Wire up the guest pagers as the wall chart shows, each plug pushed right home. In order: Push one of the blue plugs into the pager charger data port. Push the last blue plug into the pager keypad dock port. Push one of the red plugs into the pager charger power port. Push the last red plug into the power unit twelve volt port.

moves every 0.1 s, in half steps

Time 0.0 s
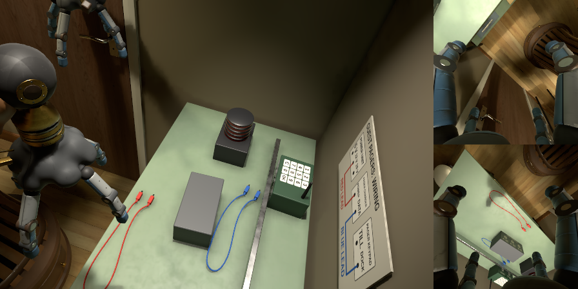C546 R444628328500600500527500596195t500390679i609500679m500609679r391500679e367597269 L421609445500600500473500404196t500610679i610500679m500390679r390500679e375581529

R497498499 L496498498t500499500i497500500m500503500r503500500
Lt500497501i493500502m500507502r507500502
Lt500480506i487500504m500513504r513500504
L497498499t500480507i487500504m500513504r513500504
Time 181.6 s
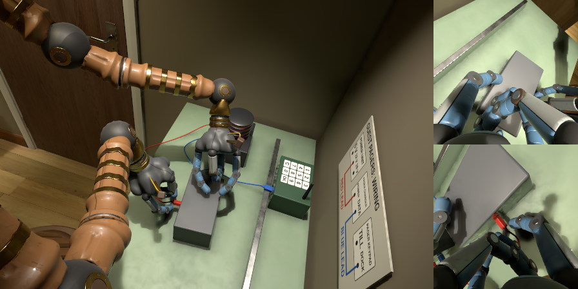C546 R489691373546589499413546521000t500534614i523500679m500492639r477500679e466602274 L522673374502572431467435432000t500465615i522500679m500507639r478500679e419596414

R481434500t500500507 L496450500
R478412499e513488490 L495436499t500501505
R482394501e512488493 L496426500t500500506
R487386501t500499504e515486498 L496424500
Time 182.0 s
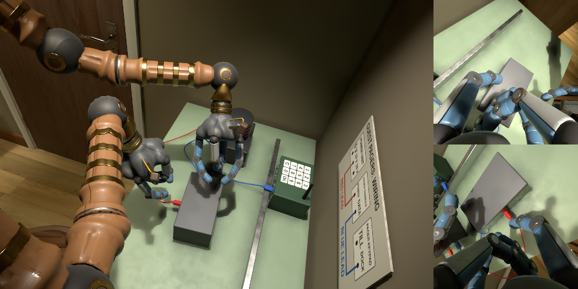C546 R485670372546589499413545521000t500535615i523500679m500493639r477500679e468599271 L521659374503572431467436431000t500465615i522500679m500507639r478500679e415600414

R487388501m500494491e518486503 L496426500t500500507
R487394501e518490510 L497432502
R489406502t500499505e516492514 L497440502
R492422502t500499506e514494515 L497448502t500502504
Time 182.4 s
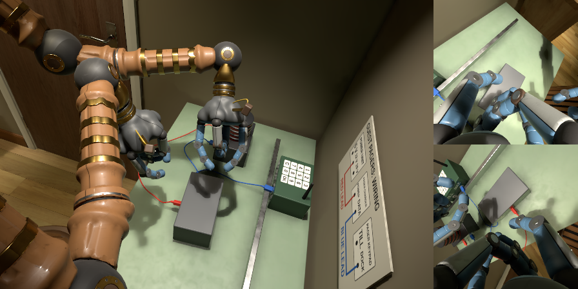C546 R483648372546589499413545521000t500535614i523500679m500492639r477500679e471596272 L521645374503572431467435431000t500465615i522500679m500507639r478500679e414600413

R492440502e511496514 L498460501m500506492
R493454500t500500507e508498514 L498472501
R496474500 L496484500t500501505m500506491
L496494500t500500506
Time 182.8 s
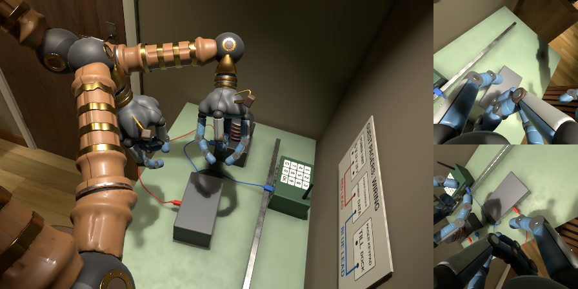C546 R483640372546589499413545521000t500535615i523500679m500493639r477500679e473595274 L521640374502572431467435431000t500466614i522500679m500508639r478500679e415600413

Rt500499504
Lt500500507
hold
Rt500499505
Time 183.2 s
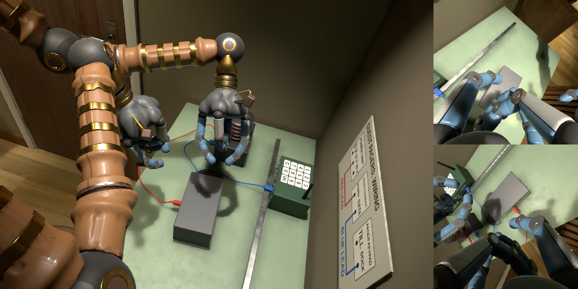C546 R483640373546589499413546521000t500535614i523500679m500493639r477500679e473595274 L521640374502572431467435432000t500465615i522500679m500507639r478500679e415599413

Rt500499506 Lt500501504m500506491
hold
Rt500500507
Lt500501505
Lt500501506
Rt500499504
Rt500498504 Lt500500507
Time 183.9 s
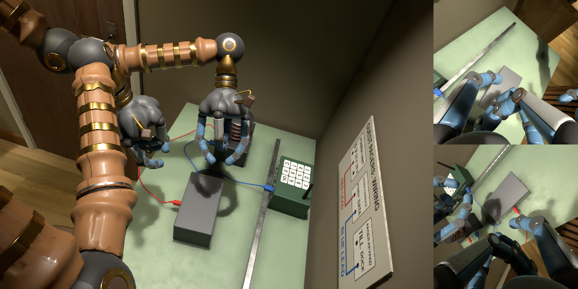C546 R483640373546589499413546521000t500535615i523500679m500493639r477500679e473595274 L521640374502572431467435432000t500465614i522500679m500508639r478500679e415599413

hold
Rt500499505
Rt500500506 Lt500501504
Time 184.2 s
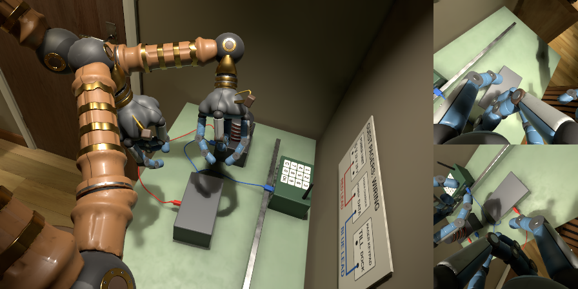C546 R483640373546589499413546521000t500534614i523500679m500492639r477500679e473595274 L521640374502572431467435432000t500465615i522500679m500507639r478500679e415599413

hold
Rt500500507
Lt500501505
Lt500501506
Rt500498504
Lt500500507
hold
Rt500499505
Rt500500506 Lt500501504
Lt500502504
Rt500500507
Lt500501505
Lt500500506
Rt500499504
Lt500500507
hold
Rt500499505
Rt500499506 Lt500502504
done
